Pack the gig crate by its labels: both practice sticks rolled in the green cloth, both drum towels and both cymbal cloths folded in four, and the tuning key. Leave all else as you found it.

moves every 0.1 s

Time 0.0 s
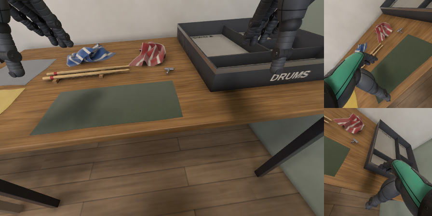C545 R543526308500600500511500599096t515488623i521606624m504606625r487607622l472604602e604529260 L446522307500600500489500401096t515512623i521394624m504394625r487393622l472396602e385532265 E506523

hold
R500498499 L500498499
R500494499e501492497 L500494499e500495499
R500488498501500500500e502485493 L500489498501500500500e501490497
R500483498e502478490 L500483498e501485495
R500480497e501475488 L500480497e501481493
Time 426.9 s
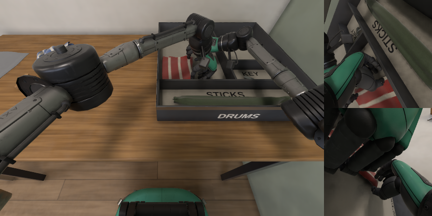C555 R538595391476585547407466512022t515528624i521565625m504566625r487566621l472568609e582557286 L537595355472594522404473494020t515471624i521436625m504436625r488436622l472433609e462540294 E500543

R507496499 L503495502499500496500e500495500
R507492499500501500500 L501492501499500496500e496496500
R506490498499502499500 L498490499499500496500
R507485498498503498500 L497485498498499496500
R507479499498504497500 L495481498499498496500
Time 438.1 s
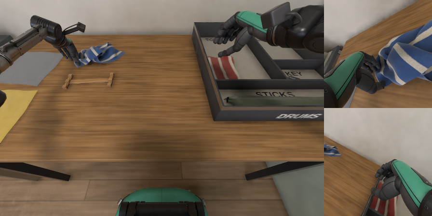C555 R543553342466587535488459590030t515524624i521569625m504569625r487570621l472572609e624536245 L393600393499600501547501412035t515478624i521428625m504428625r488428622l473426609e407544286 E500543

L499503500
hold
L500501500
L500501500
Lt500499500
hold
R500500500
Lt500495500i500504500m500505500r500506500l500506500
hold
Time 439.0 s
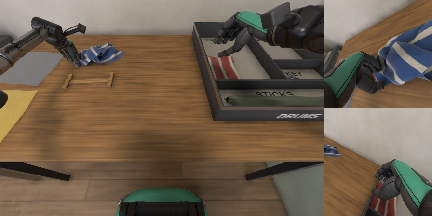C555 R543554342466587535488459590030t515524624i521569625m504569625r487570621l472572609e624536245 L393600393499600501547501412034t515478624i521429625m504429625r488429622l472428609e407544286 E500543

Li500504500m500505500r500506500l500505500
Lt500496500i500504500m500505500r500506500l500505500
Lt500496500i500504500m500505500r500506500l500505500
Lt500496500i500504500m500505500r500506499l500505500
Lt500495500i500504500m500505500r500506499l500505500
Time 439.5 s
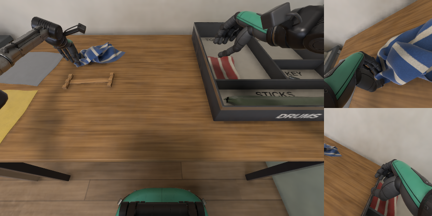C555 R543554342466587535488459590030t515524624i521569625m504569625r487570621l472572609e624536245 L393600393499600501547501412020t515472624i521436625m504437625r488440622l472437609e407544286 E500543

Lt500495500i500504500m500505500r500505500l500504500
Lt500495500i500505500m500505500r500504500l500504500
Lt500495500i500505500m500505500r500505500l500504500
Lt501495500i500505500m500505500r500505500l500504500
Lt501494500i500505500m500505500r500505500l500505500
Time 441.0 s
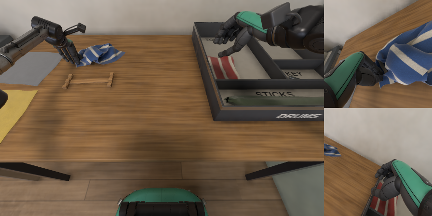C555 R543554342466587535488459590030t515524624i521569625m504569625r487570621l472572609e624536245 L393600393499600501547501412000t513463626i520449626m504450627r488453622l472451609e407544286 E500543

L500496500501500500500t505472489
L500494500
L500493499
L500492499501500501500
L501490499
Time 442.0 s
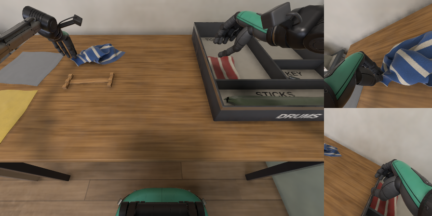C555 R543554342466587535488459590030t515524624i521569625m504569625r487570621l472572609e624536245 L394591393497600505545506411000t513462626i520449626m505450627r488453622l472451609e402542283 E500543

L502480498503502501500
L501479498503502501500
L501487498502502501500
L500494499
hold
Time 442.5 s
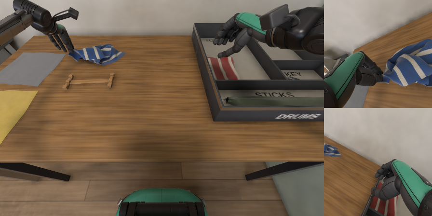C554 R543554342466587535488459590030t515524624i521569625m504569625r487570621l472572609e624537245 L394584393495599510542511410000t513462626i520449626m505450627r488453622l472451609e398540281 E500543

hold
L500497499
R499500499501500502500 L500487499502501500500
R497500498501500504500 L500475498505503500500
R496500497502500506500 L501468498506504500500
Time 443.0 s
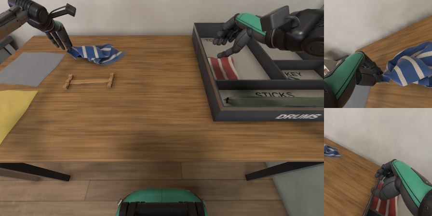C555 R543554342464586535488458590030t515524624i521569625m504569625r487570621l472572609e624537244 L394581392495599511541512410000t513462626i520449626m505450627r488453622l472451609e396539279 E500543

R496499497502500506500 L503468497506504500500
R497500497502500506500 L505469498505504500500
R497501498502500506500 L504470498505504500500
R497500498503500506500 L505471498505504500500
R497500498502500507500 L505472498506504500500e492491493
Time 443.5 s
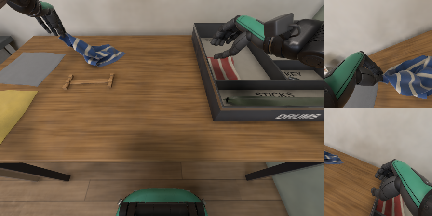C554 R540554341455580539493454588030t515524624i521569625m504569625r487570621l472572609e625537242 L396564392496597522534522409000t513462626i520449626m505450627r488453622l472451609e391536275 E500543

R497500497502501507500 L507472498506504500500
R496500497502501507500 L507473498505504499500
R496500497502501506500 L508474498505504499500
R496500497502500506500 L507475498504504499500
R497501497502500507500 L508475497504504499500
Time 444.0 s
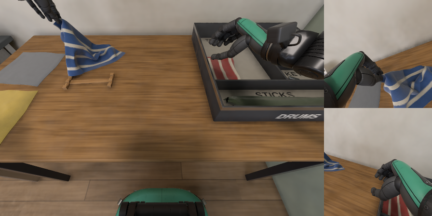C555 R538554340447573542500450587030t515524624i521569625m504569625r487570621l472572609e625537239 L400550391499595531528530409000t513462626i520449626m505450627r488453622l472451609e389532273 E500543

R497501497503501507500 L510475496504504499500
R497502497503501507500 L512476496505504499500
R496503497502501507500 L513477496505504499500
R496504497502501507500 L514477496504504498500
R496504497502501507500 L516478496504504498500
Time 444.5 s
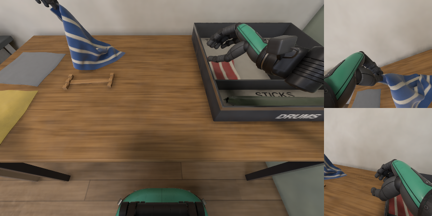C555 R536555339439565546507447584030t515524624i521569625m504569625r487570621l472572609e626538237 L406539389503592538522537410000t513462626i520449626m505450627r488453622l472451609e387531271 E500543

R497505497502501507500 L518476496504504499500
R497505497502501507500 L520476495504504499500
R496506497502501507500 L522476495504504499500e501492501
R496507497502502507500 L523478495503503498500
R496508497501502507500 L523479494503503498500
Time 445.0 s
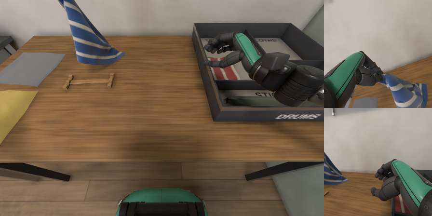C554 R534558338433555549516445582030t515524624i521569625m504569625r487570621l472572609e625541237 L416527388508589544517542411000t513462626i520449626m505450627r488453622l472451609e388528272 E500543

R496508497501502508500 L524481494503504498500
R496508497502502508500 L526481494503504498500
R496509496502502508500 L528480494503504498500
R497509496502502507500 L529481494503504498500
R497509496501502507500 L528482494503504498500
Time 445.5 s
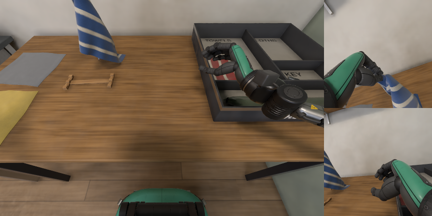C554 R532562336428544553526446580030t515524624i521569625m504569625r487570621l472572609e624546237 L429517385514587548513546412000t513462626i520449626m505450627r488453622l472451609e390526273 E500543

R497509496501502508500 L529484493503504498500
R497508496501502508500 L528485492503503499500e504493504
R497505497 L519490495502502499500
hold
hold
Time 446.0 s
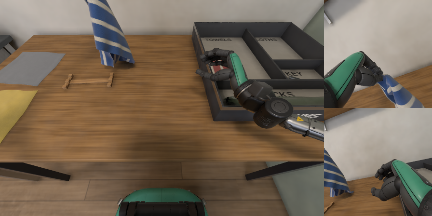C555 R531564335425537556533448579030t515524624i521569625m504569625r487570621l472572609e623550236 L440511382518585550510549414000t513462626i520449626m505450627r488453622l472451609e391524275 E500543

R500500500
hold
hold
hold
R500497500 L501496499
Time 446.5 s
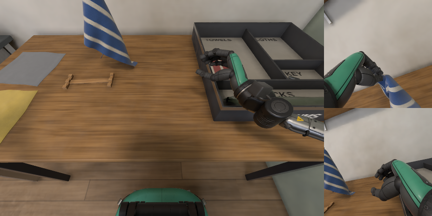C555 R531564335425537555533448579030t515524624i521569625m504569625r487570621l472572609e623550236 L440511382518585550510549414000t513462626i520449626m505450627r488453622l472451609e391524275 E500543

R499490499e498500495 L501489498e506502504
R499480499501500500500e495500490 L501479497e510499505
R500472498e492500486 L500472497501500500500e513493504
R501470498e490502486 L500469497e514488504
R501472499e490502487 L500472499e514487504
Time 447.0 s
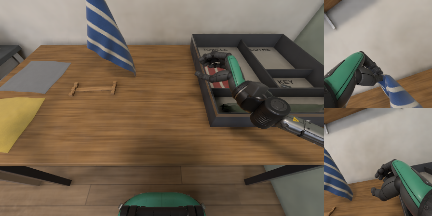C552 R531563338425536556532447578030t515524624i521569625m504569625r487570621l472572609e621559236 L440510385518584551510550414000t513462626i520449626m505450627r488453622l472451609e396531281 E500543

R500477501e489501489 L500478501e512486502
R500480501e488500490 L500481502e511485500
R500480500e487500490 L500480501e510484500
R500480500e486500490 L500480500e511485501
R500481500e484501490 L500481501e512486501
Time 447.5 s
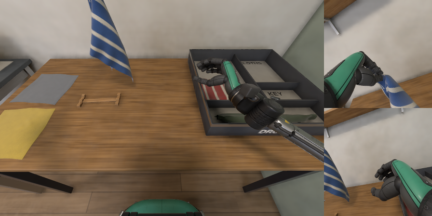C549 R531565344425537556532447578030t515524624i521569625m504569625r487570621l472572609e615572236 L440512391518584551510550414000t513462626i520449626m505450627r488453622l472451609e402537287 E500543

R500485501e481503488 L500486502499500500500e512489500
Re481509489 Le512497501
R500499500499500500500 L500500501
Re495507498 L500503501
hold
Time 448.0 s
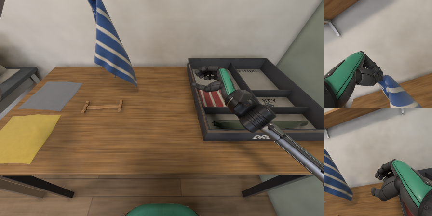C548 R531570347425537555532448579030t515524624i521569625m504569625r487570621l472572609e609582235 L440517394518585550510549413000t513462626i520449626m505450627r488453622l472451609e406543290 E500543

hold
hold
hold
hold
hold
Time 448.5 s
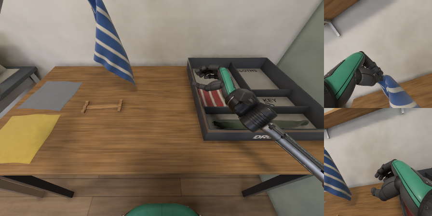C548 R531569347425537555532448579030t515524624i521569625m504569625r487570621l472572609e608582235 L440516394518585550510549413000t513462626i520449626m505450627r488453622l472451609e406542290 E500543

hold
hold
hold
hold
hold
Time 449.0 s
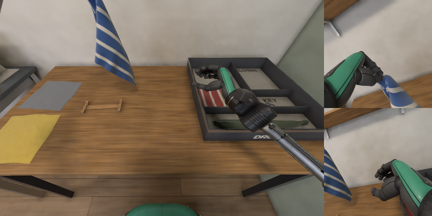C548 R531569347425537555532448579030t515524624i521569625m504569625r487570621l472572609e608582235 L440516394518585550510549413000t513462626i520449626m505450627r488453622l472451609e406542290 E500543

hold
hold
hold
hold
hold
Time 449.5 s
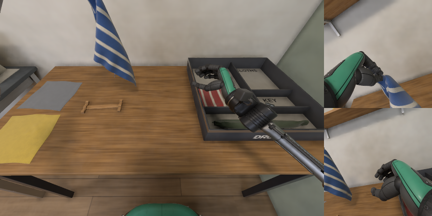C548 R531569347425537555532448579030t515524624i521569625m504569625r487570621l472572609e608582235 L440516394518585550510549413000t513462626i520449626m505450627r488453622l472451609e406542290 E500543

hold
hold
hold
hold
hold
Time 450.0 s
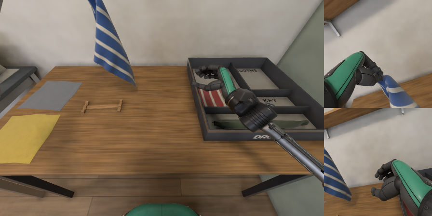C548 R531569347425537555532448579030t515524624i521569625m504569625r487570621l472572609e608582235 L440516394518585550510549413000t513462626i520449626m505450627r488453622l472451609e406542290 E500543

hold
hold
hold
hold
hold
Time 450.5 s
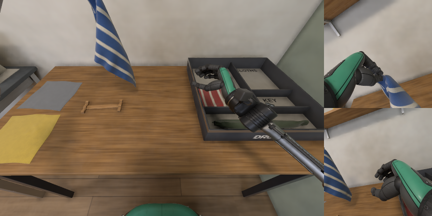C548 R531569347425537555532448579030t515524624i521569625m504569625r487570621l472572609e608582235 L440516394518585550510549413000t513462626i520449626m505450627r488453622l472451609e406542290 E500543

hold
hold
hold
hold
hold
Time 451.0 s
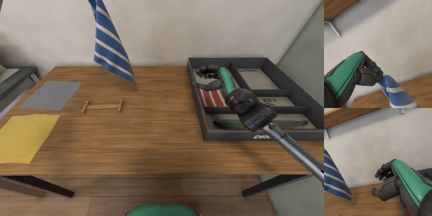C548 R531569347425537555532448579030t515524624i521569625m504569625r487570621l472572609e608582235 L440516394518585550510549413000t513462626i520449626m505450627r488453622l472451609e406542290 E500543

hold
hold
hold
hold
hold
hold
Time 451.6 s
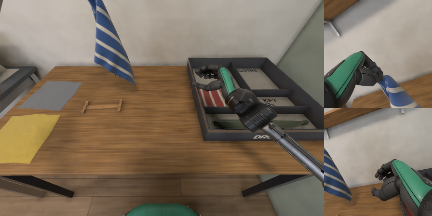C548 R531569347425537555532448579030t515524624i521569625m504569625r487570621l472572609e608582235 L440516394518585550510549413000t513462626i520449626m505450627r488453622l472451609e406542290 E500543

hold
hold
hold
hold
hold
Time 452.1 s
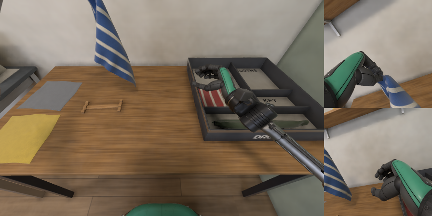C548 R531569347425537555532448579030t515524624i521569625m504569625r487570621l472572609e608582235 L440516394518585550510549413000t513462626i520449626m505450627r488453622l472451609e406542290 E500543

hold
L510500496
L520500492
L525500490
L523499489
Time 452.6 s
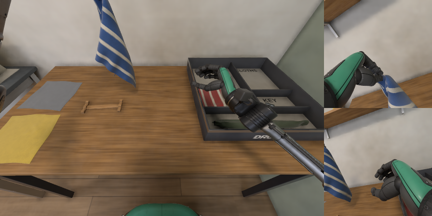C548 R531569347425537555532448579030t515524624i521569625m504569625r487570621l472572609e608582235 L447516391518585550510549414000t513462626i520449626m505450627r488453622l472451609e407543290 E500543

L522499488
L521500487
L519500486
L518499486
L516499485
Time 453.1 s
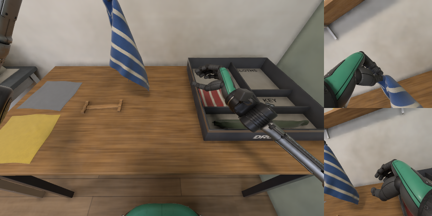C548 R531569347425537555532448579030t515524624i521569625m504569625r487570621l472572609e608582235 L457516385518584550510549414000t513462626i520449626m505450627r488453622l472451609e409545291 E500543

L515500485
L513500485
L512500485
L511501483499500500500
L510503482498500499500
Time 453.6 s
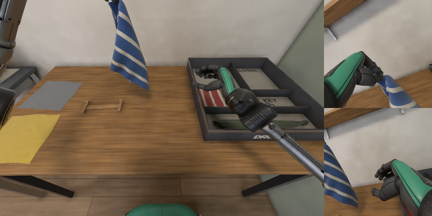C548 R531569347425537555532448579030t515524624i521569625m504569625r487570621l472572609e608582235 L464517377518585550510549413000t513462626i520449626m505450627r488453622l472451609e409546291 E500543

L509503481
L508504481498501498500
L507505480
L506506481498501498500
L503504487
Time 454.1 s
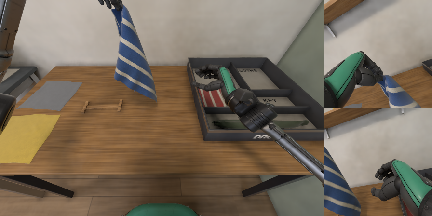C548 R531569347425537555532448579030t515524624i521569625m504569625r487570621l472572609e608582235 L467519367521585548511546412000t513462626i520449626m505450627r488453622l472451609e408549290 E500543

hold
hold
hold
L501499500
hold
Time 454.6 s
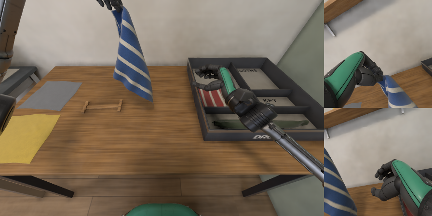C548 R531569347425537555532448579030t515524624i521569625m504569625r487570621l472572609e608582235 L468520367521586547511546412000t513462626i520449626m505450627r488453622l472451609e408549289 E500543

hold
hold
hold
hold
hold
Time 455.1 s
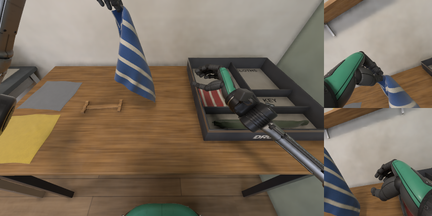C548 R531569347425537555532448579030t515524624i521569625m504569625r487570621l472572609e608582235 L468520367521586547511546412000t513462626i520449626m505450627r488453622l472451609e408549290 E500543

hold
hold
hold
hold
hold
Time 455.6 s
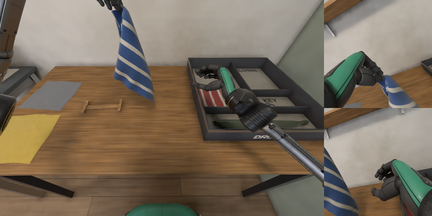C548 R531569347425537555532448579030t515524624i521569625m504569625r487570621l472572609e608582235 L468520367521586547511546412000t513462626i520449626m505450627r488453622l472451609e408549290 E500543

hold
hold
hold
hold
hold
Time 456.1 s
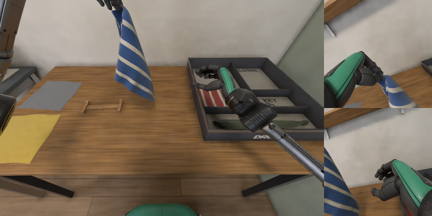C548 R531569347425537555532448579030t515524624i521569625m504569625r487570621l472572609e608582235 L468520367521586547511546412000t513462626i520449626m505450627r488453622l472451609e408549290 E500543

hold
hold
hold
hold
hold
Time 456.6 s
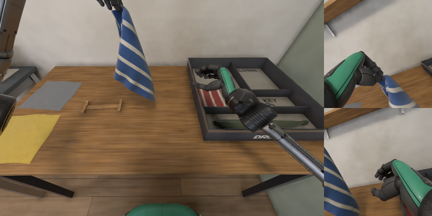C548 R531569347425537555532448579030t515524624i521569625m504569625r487570621l472572609e608582235 L468520367521586547511546412000t513462626i520449626m505450627r488453622l472451609e408549290 E500543

hold
hold
hold
hold
hold
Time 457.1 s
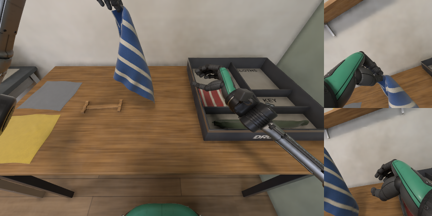C548 R531569347425537555532448579030t515524624i521569625m504569625r487570621l472572609e608582235 L468520367521586547511546412000t513462626i520449626m505450627r488453622l472451609e408549290 E500543

hold
hold
hold
hold
hold
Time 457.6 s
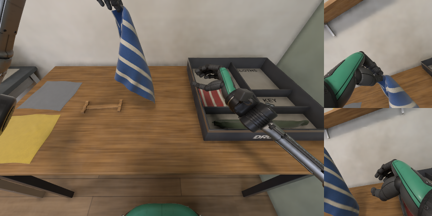C548 R531569347425537555532448579030t515524624i521569625m504569625r487570621l472572609e608582235 L468520367521586547511546412000t513462626i520449626m505450627r488453622l472451609e408549290 E500543

hold
hold
hold
hold
hold
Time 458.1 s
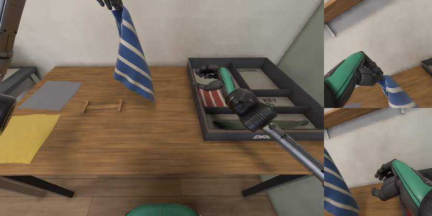C548 R531569347425537555532448579030t515524624i521569625m504569625r487570621l472572609e608582235 L468520367521586547511546412000t513462626i520449626m505450627r488453622l472451609e408549290 E500543

hold
hold
hold
hold
hold
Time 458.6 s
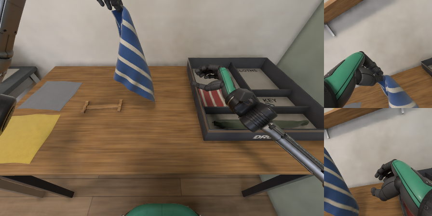C548 R531569347425537555532448579030t515524624i521569625m504569625r487570621l472572609e608582235 L468520367521586547511546412000t513462626i520449626m505450627r488453622l472451609e408549290 E500543

hold
hold
hold
hold
hold
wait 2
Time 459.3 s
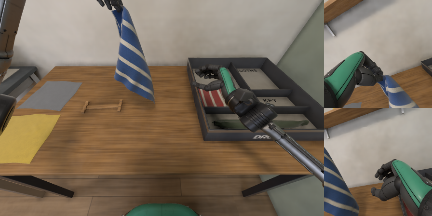C548 R531569347425537555532448579030t515524624i521569625m504569625r487570621l472572609e608582235 L468520367521586547511546412000t513462626i520449626m505450627r488453622l472451609e408549290 E500543

hold
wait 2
R495502499496498503500 L498493499500504500500
R490505498491495507500 L497486497500509500500
R488506498489493508500 L495482496500512500500
R489507498489493508500 L495483496500512500500
